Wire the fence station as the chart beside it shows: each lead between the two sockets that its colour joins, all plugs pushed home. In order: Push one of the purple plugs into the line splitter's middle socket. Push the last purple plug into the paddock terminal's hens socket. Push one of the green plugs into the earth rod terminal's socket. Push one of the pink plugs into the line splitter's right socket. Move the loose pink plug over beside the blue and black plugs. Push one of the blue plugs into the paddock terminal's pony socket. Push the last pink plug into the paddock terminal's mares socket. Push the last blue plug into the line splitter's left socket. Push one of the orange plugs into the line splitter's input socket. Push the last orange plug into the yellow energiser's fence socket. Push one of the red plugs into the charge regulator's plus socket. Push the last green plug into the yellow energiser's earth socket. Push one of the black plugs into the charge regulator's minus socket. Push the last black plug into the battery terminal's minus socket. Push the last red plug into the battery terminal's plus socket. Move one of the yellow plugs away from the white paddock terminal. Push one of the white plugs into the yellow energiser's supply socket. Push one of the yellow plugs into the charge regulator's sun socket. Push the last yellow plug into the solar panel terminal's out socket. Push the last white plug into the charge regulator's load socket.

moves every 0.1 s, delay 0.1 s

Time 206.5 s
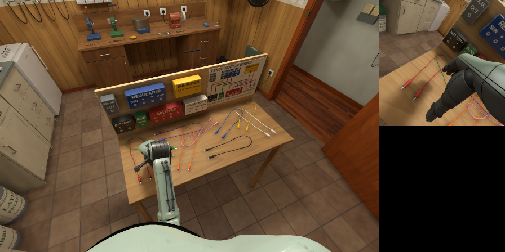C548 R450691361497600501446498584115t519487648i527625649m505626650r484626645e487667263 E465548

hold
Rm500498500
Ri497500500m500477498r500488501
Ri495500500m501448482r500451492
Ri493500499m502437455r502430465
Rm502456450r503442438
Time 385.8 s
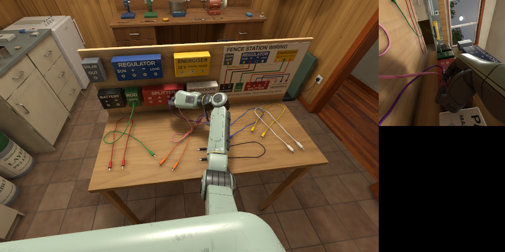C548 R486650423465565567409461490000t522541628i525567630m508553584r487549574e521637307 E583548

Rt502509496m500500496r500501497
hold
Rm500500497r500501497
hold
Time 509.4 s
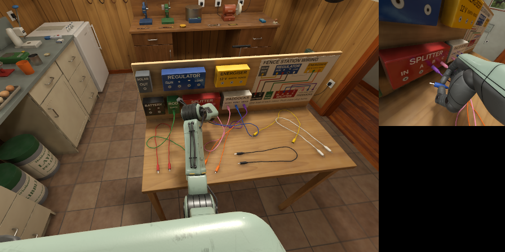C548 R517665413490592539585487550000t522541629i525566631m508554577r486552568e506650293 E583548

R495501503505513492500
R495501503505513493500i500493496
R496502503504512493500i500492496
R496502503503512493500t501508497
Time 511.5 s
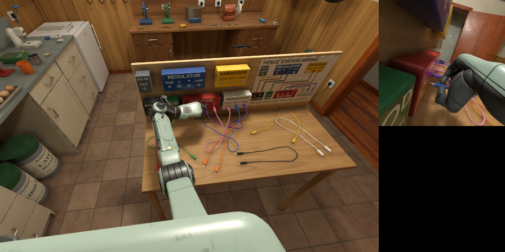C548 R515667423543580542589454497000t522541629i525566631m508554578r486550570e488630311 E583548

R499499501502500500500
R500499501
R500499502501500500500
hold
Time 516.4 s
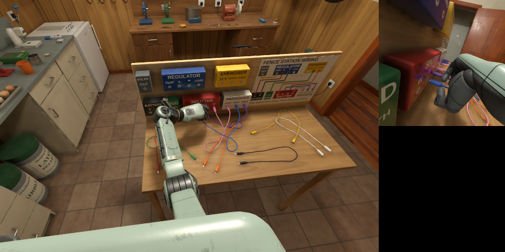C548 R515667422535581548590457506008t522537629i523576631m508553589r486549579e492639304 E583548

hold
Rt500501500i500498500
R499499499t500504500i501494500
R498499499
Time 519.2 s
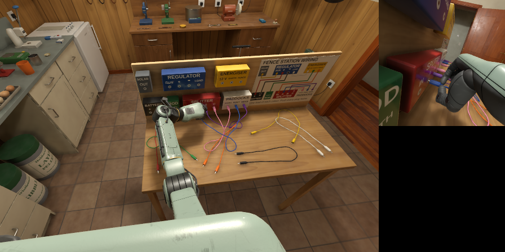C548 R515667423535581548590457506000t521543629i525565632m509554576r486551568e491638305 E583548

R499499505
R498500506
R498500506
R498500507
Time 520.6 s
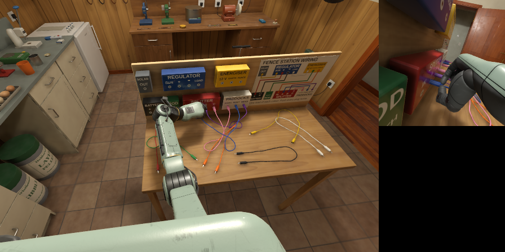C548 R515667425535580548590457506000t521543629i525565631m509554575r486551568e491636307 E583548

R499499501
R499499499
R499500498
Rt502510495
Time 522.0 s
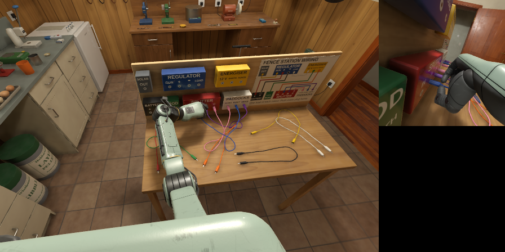C548 R515666424535581548590457506006t523538628i524574630m508553586r486549576e491637306 E583548

R500500500m500500502
Ri500499500
Ri500499500
hold
R500499500
R499497498
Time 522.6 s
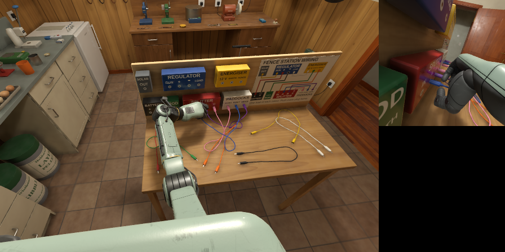C548 R515667424535581548590457506009t522536629i523576631m508552590r486549580e491637306 E583548

R498493495
R496488489
R494485484500499500500
R494487479499495500500
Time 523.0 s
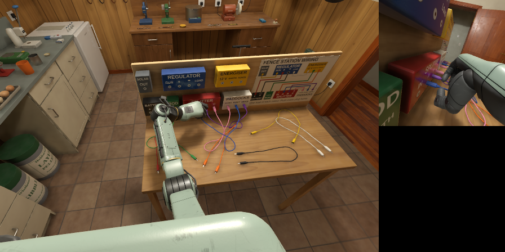C548 R513663420535581548590458506009t522536629i523576631m508552590r486549580e491639304 E583548

R496490477498491501500
R498494480497488501500
R500496484497488500500
R501498489497490500500
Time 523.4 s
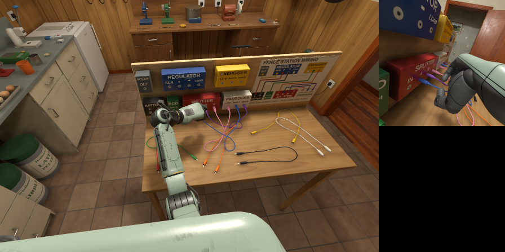C548 R511659411526583550589459521009t522536629i523576631m508552590r486549580e493648294 E583548

R501499492498492501500
R501499495499494501500
R501500496499496500500
R500500498500498500500
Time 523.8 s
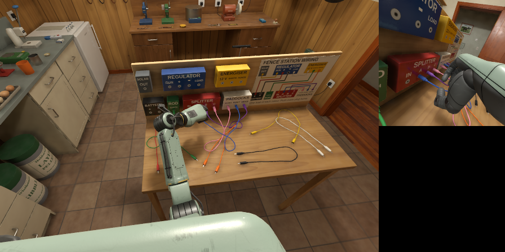C548 R510658408520584550586460532009t522536629i523576631m508552590r486549580e496652288 E583548

hold
hold
hold
R500496500e500496501
R500488500e500488501
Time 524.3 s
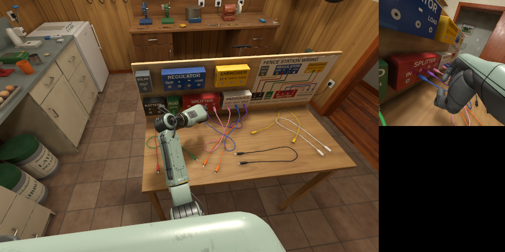C548 R510659408520584550586460533009t522536629i523576631m508552590r486549580e496653287 E583548

R500481500e500481500
R500481500e500480500
R500485499e500484500
hold
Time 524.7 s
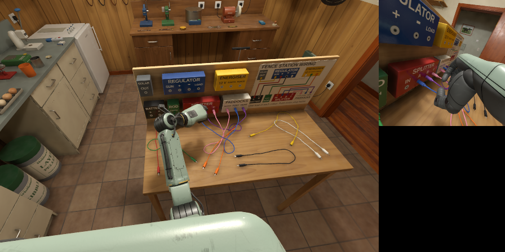C548 R510658408520584550586460533009t522536629i523576631m508552590r486549580e496653287 E583548

hold
R500500500
hold
hold
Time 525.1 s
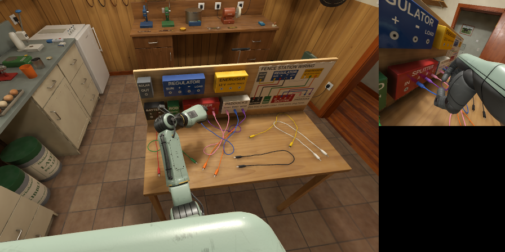C548 R510658408520584550586460533009t522536629i523576631m508552590r486549580e496653287 E583548

R500500499500499500500t500499500i500502500
R500501497499497500500
R501502494499494500500
R502502491498492501500
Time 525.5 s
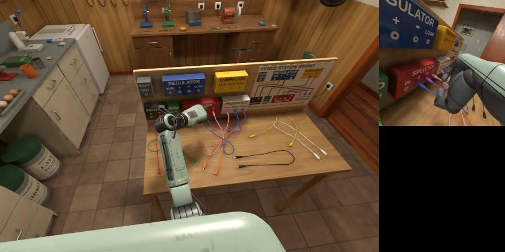C548 R510659407519585550585461535011t522535629i523578631m508552590r486549580e497654286 E583548

R502503487497489501500
R502504486497486501500
R502505485497485501500
R503505485497485501500
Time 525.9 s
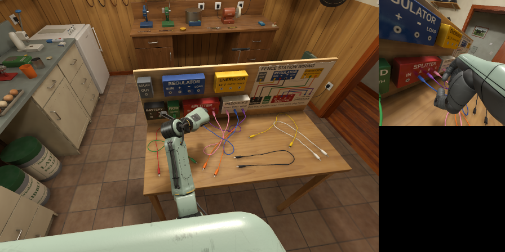C548 R510660402509587549578463550011t522535629i523578631m508552590r486549580e501658279 E583548

R503505485497485501500
R502505485497485501500
R502506485496485501500
R503507485496485502500
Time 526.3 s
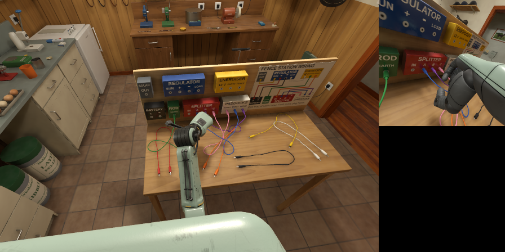C548 R510663394497589545565467569011t522535629i523578631m508552590r486549580e506662270 E583548

R503507486496485502500
R503507486497485501500
R503506487497484501500
R503508487496484502500
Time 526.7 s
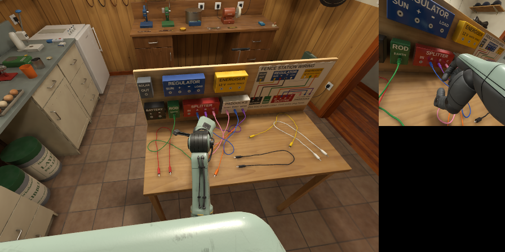C548 R510666387486591539548472583011t522535629i523578631m508552590r486549580e510664265 E583548

R503507487496485502500
R503508487496485501500
R503509487496485501500
R503509488496485502500
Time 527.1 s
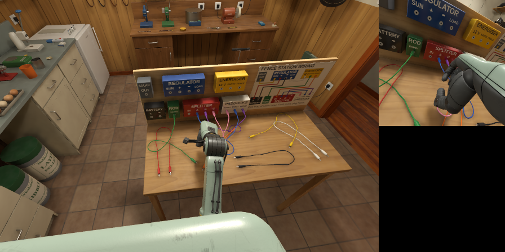C548 R511669380476593529527478594011t522535629i523578631m508552590r486549580e514665262 E583548

R503509488496485502500
R503510489496485501500
R503510489496485501500
R503510490496485502500
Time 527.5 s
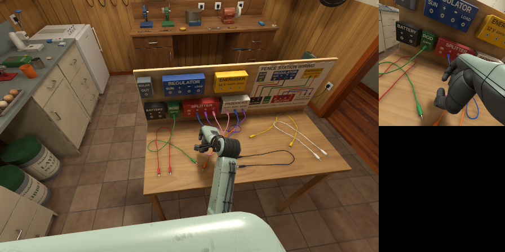C548 R512674374469594517504483598011t522535629i523578631m508552590r486549580e517665263 E583548

R503511490496485502500
R504511490496485501500
R505511491496485501500
R505510492496485501500
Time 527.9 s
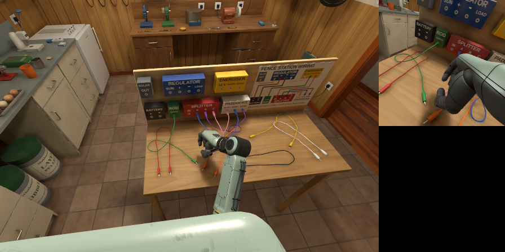C548 R513678368465593504482489598011t522535629i523578631m508552590r486549580e520663266 E583548

R505511492496485501500
R504511493496485501500
R505512493496485501500
R505512493497485501500
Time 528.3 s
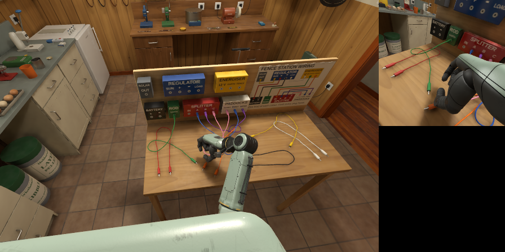C548 R516683363464593491460493591011t522535629i523578631m508552590r486549580e524661271 E583548

R505512494497485501500
R505512494496485501500
R504511495496486501500
R504510496497487501500
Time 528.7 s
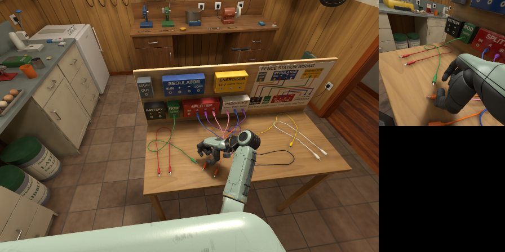C548 R518688360466591478440497580011t522535629i523578631m508552590r486549580e528658277 E583548

R503508497498490500500
R503507497498493500500
R502504498499495500500
R501502499499497500500
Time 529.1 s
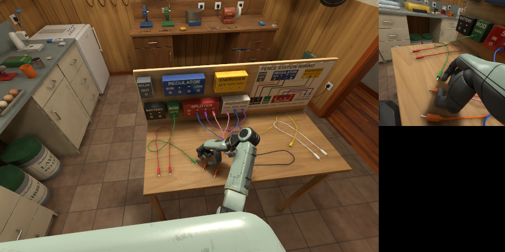C548 R520692358469590469428499569011t522535629i523578631m508552590r486549580e530654282 E583548

R500501500
hold
hold
hold
R500502500500499500500
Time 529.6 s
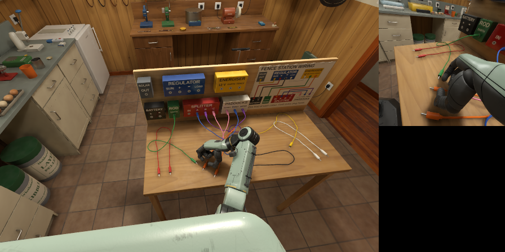C548 R520693357470590467426499567011t522535629i523578631m508552590r486549580e530654283 E583548

R499505500
R499509500501498500500
R498512500501497500500
R497514500500497500500
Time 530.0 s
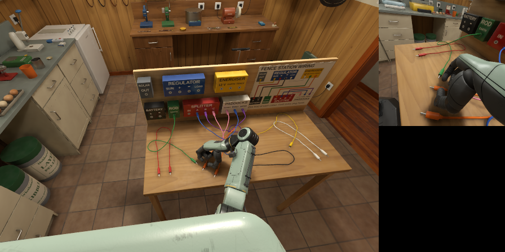C548 R520695357470590467425499566011t522535629i523578631m508552590r486549580e530654284 E583548

R498513500500498500500
R499510500500498500500
R499506500
hold
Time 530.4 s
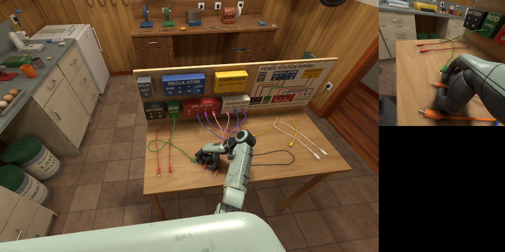C548 R520701357472590466422499563011t522535628i523578631m508552590r486549580e530653285 E583548

hold
Rt500501500i500498500
Rt499505500i500495500
hold
R500502499i500495500
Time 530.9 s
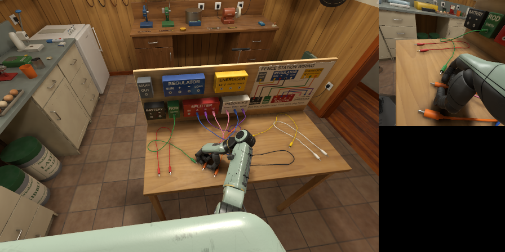C548 R520701358472590466422499562007t523537628i524575630m508552590r486549580e530653285 E583548

Ri501495500
Rt500501501i501495500
Ri501495500
Rt499503500i500495500
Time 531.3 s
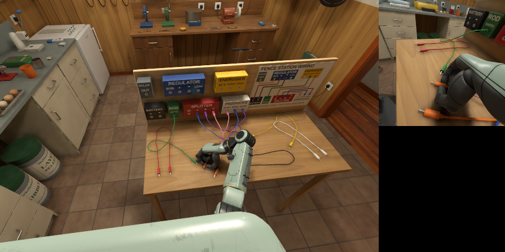C548 R520701358472590466422499562002t523540628i525569631m508552590r486549580e530653285 E583548

Rt500499500i500499500
Rt500501499i500498498m500500498r500500499
Rt500504498i501497497m500499496r500500496
Rt500505498i501496497
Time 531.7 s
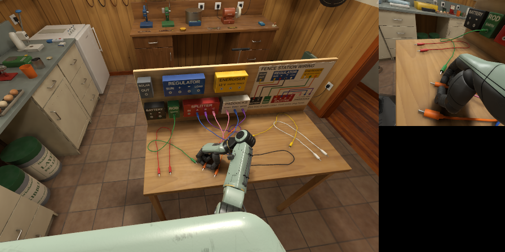C548 R520701358472590466422499562001t523540628i525568630m508552589r486549579e530653285 E583548

R499499499t500506498i501495498m500500496r500500496
R499495499m500500496r500500497
R500492500m500500496r500500497
R500491500t500503499i500497499m500500496r500501497
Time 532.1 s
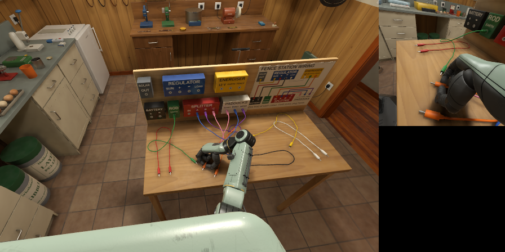C548 R519700357472590466422499562000t523541628i525567630m508552583r486549574e530653284 E583548

R500490500m500500496r500501497
R500490500m500501497r500501497
R500493500r500501498
hold
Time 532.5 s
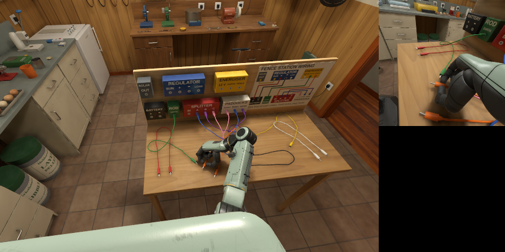C548 R519696357472590466422499562000t522541628i525567630m508553579r486550570e530653285 E583548

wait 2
R500498501500501500500
R499497502501503500500
R499495503501506500500
R499493504501508500500
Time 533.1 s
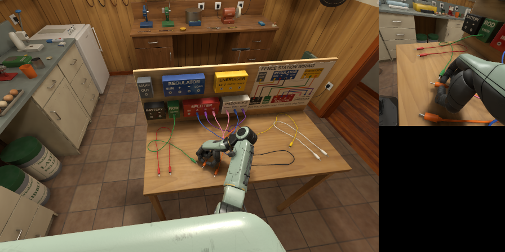C548 R519695358471590467423499564000t522541628i525567630m508553578r486551570e530653284 E583548

R498490506502511500500
R497489509502514500500
R497489510502515500500t500503499
R497488510502515500500i501496498
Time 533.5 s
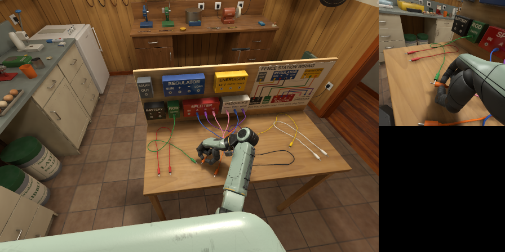C548 R518691361466591474435497576000t522541628i525567630m508553578r486551570e529656281 E583548

R497488511501515500500t501505499m500501499r500501499
R496489512500515500500t501505498i501495497m500501498r500501498
R496490513500515500500t501506498i501494497
R496490513500515500500t501507497
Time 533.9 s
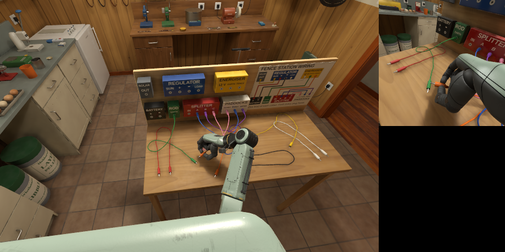C548 R516686367462591484454497589000t523541628i525567630m508554577r486551569e527658277 E583548

R496490514499516500500m500500499
R496491515499516499500i501493497
R496491515498515499500
R496492516497515499500
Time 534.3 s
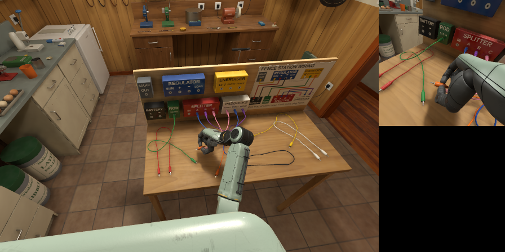C548 R514682374459591492477498597000t523541628i525567630m508554576r486552568e524659276 E583548

R495492517497515499500
R495493517497515500500
R495493517497514500500
R496493518497514500500
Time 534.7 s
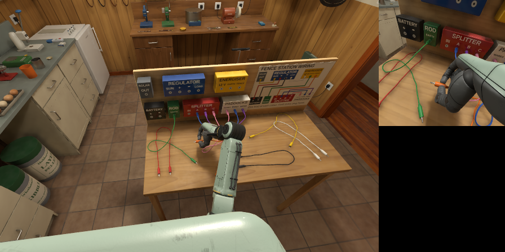C548 R511678382458591497499504600000t523541628i525567631m508554576r486552568e522657279 E583548

R496494518496515500500
R496495518496515500500
R495495519496514500500
R495495519495514500500
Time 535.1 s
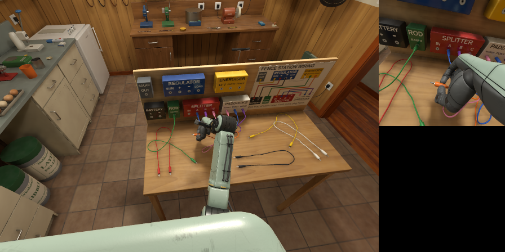C548 R509675391457590500522510597000t523541628i525567631m508554576r486552568e519655285 E583548

R496495519495515500500
R495496518495514500500
R496496517495513500500
R497496516496512500500
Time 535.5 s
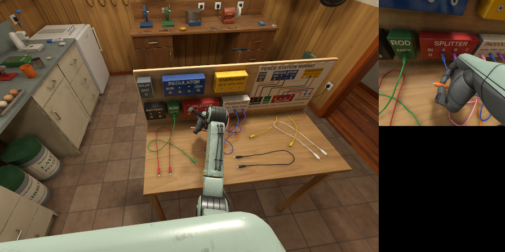C548 R507673400457590502542518589000t523541628i525567631m508554576r486552568e517650292 E583548

R498498513496510500500
R498498510497507500500i501494497
R498498507498504500500t500504498i501496498
R499500504499503500500t500503499i500497499
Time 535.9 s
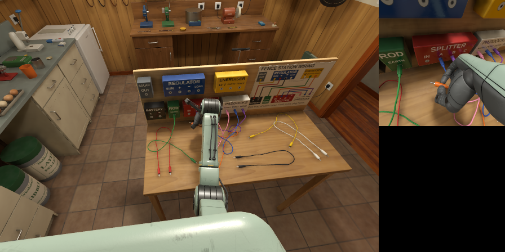C548 R506672406456590503555524580000t523541628i525567631m508554576r486552568e515645299 E583548

Rm500500501r500500501
Rm500500502
Ri501497498r500499502
hold
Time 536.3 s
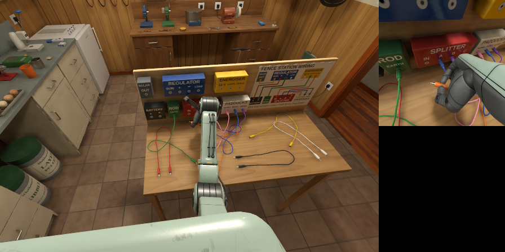C548 R506672407456590503557524579000t522541629i525567631m508554577r486552568e515644300 E583548

hold
R500499500501501500500
R499499500502502499500
R498500500503504498500
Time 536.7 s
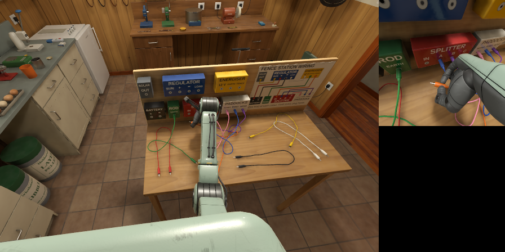C548 R506672407456590504557524578000t522541629i525567631m508554578r486551570e514645300 E583548

R498500501504506497500
R498501500505508496500
R497500500507509495500
R496501501507510494500t501504498m500499501
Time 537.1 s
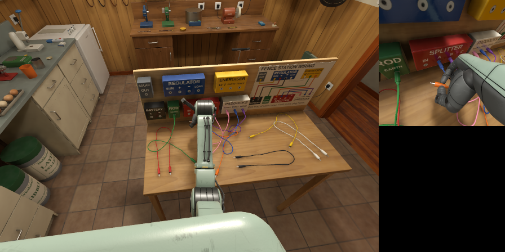C548 R506672408461591513565517574000t522541629i525567631m508554578r486551570e512647297 E583548

R496501502507511494500
R496501502507512494500t501505498i500496498m500500499r500500499
R496501501507512494500t500504498r500501499
R496501502507512494500t501505498
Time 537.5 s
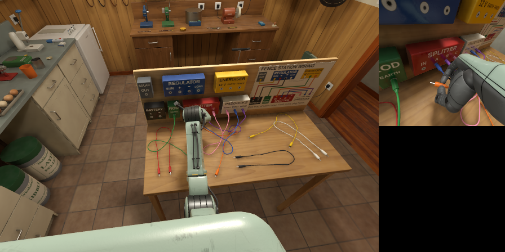C548 R505673410473592528577503563000t523541628i525567631m508553578r486551570e507651292 E583548

R496502502506512494500t501504499
R496502503505513494500t501505498
R496502504504513494500t501504498r500500499
R496501504504513494500
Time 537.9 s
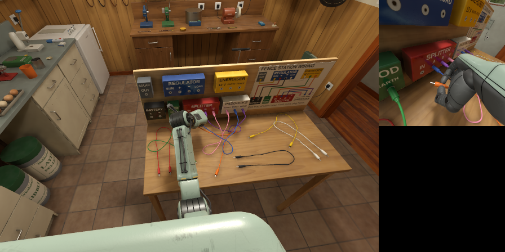C548 R504674413488591541588490547000t523541628i525567631m508554577r486551569e501651290 E583548

R495501503504513494500t501505498i501495498m500500499
R495501503503513494500i501496498
R496501503502514494500t500504498
R496501503501514495500t500503499i500497499m500500501r500500501
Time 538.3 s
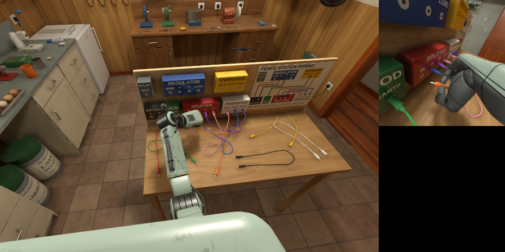C548 R503674415505589546594480528000t523541628i525567631m508554576r486551568e495648293 E583548

R496502503501513496500t500504498i500496498
R497502503501511496500m500500502
R496501504501510496500m500500501
R497500506500508497500m500500499
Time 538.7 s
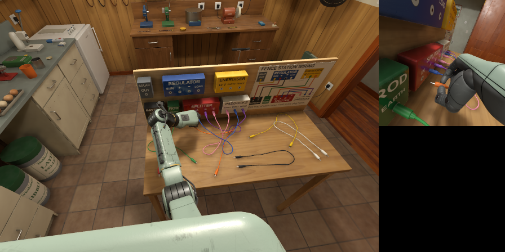C548 R503675417520587546596473509000t523541628i525567631m508554577r486551569e490642300 E583548

R497500509500506498500t501503499m500500499
R498500509m500500501
R499500508i501497499r500499501
R500499506
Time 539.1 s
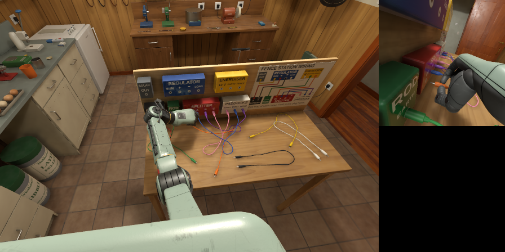C548 R502675420527586544595470500000t523541629i525567631m508553577r486551569e486634307 E583548

R499499504
Ri500497498
hold
R500499500
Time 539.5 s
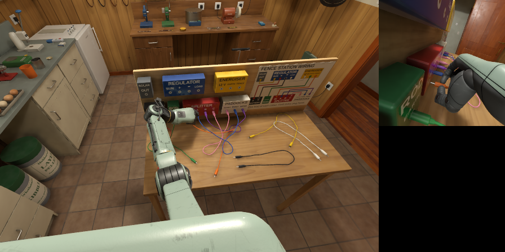C548 R502675422527586544595470500000t523541629i525567631m508554578r486550570e486631309 E583548

hold
hold
R501499500
R501498500
R501498500
